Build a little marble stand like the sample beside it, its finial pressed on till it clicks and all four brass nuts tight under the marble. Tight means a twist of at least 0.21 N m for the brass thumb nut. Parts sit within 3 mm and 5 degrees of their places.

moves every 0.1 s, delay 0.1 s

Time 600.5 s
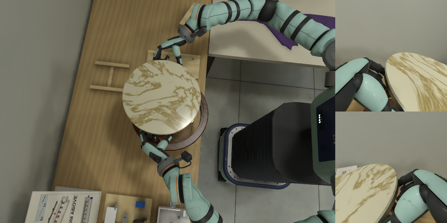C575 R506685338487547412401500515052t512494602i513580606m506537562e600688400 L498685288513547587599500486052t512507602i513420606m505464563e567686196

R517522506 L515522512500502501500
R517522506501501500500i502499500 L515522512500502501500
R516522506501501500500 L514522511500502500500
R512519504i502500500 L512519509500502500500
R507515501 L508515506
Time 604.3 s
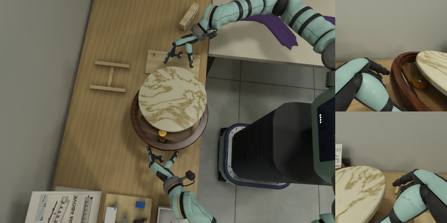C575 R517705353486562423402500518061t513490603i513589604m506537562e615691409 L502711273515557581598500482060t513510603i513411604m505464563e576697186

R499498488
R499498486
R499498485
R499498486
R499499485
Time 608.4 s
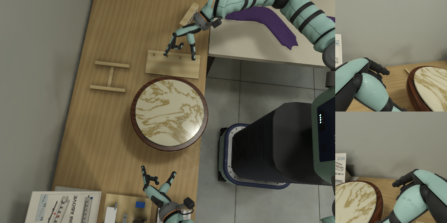C575 R517687352486562423402500518060t513490603i513588604m506537562e612682410 L499694255515557581598500482060t513510603i513411604m505464563e578687179

hold
hold
hold
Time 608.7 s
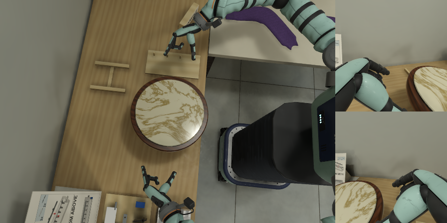C575 R517687352486562423402500518060t513490603i513588604m506537562e612682410 L499694255515557581598500482060t513510603i513411604m505464563e578687179

hold
hold
hold
hold
hold
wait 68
done
